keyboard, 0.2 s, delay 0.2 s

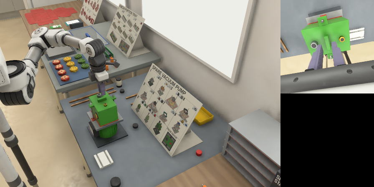R -203 683 936, 0 100 0, 49 0 -87, 22. Base. Camera 953, -2 60 80, 100 3 0

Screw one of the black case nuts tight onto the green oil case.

> d10 f1 w2 q8
